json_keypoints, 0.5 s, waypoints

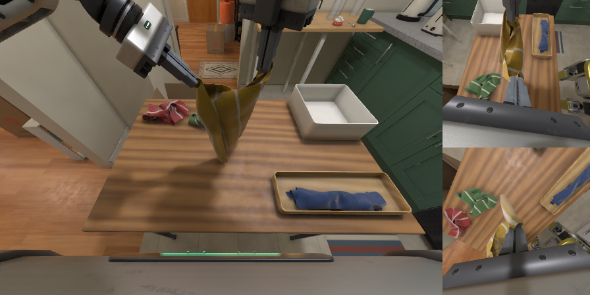R 438 -91 1187, 0 0 -100, -62 -78 0, 2. L 417 65 1166, 7 -65 -76, -98 9 -17, 2. Base. Head 0 54. Camera 113 0 1339, 58 0 -81, 0 -100 0
{"right": {"points": [437.5, -90.1, 1306.6, 444.7, -81.9, 1186.6, 431.0, -99.1, 1186.6]}, "left": {"points": [409.0, 143.4, 1257.1, 406.4, 66.2, 1164.6, 427.8, 64.2, 1168.3]}, "base": [0.0, 0.0, 0.000], "head": [0.000, 0.948]}

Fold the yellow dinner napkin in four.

{"right": {"points": [430.8, -95.9, 1261.5, 435.3, -87.0, 1141.5, 427.3, -105.4, 1141.5]}, "left": {"points": [410.2, 126.9, 1317.5, 400.4, 71.2, 1211.0, 423.4, 70.8, 1211.6]}}
